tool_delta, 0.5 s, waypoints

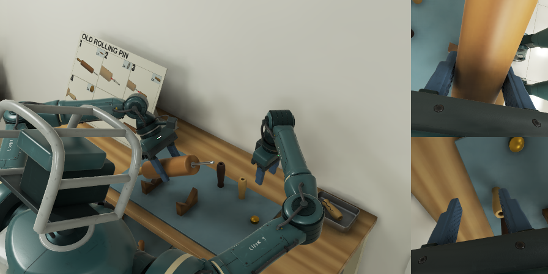R 165 970 1024, -8 99 12, -70 3 -71, 49. L -97 950 1018, 45 82 -36, -63 0 -78, 54. Base. Camera 1957, 0 63 78, 100 1 0

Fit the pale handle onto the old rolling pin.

R442524517496515489500 L501501499500500500490 B500500500
